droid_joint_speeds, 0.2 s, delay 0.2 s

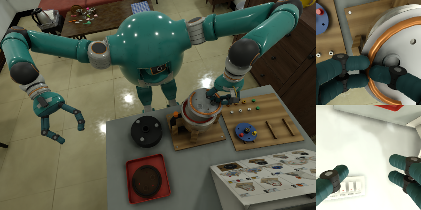R joints 103 131 -59 129 119 -36 -89, 479 -323 322, 75 39 -53, -46 89 0, 50, tips 0 -34 146, 12 33 147, -12 33 147. L joints 139 82 -87 112 -61 93 -45, 442 210 238, -2 -5 -100, -25 -97 5, 0, tips 0 9 130, 12 -7 131, -12 -7 131. Torso joints 375. Base. Camera 745 -34 784, -54 1 -84, 19 97 -11

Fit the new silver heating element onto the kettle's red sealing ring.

[0.00, 0.00, -0.01, 0.00, 0.00, 0.00, -0.01, 0.61, 0.000, 0.000, 0.000, 0.000, 0.000, 0.000, 0.000, 0.000, 0.000, 0.00, -0.02, 0.00, 0.00, 0.00, -0.01, 0.03, 1.00, 0.000, -0.007, -0.006, 0.000, 0.000, 0.000, 0.000, 0.000, 0.000, 0.000, 0.000, 0.000, 0.00]
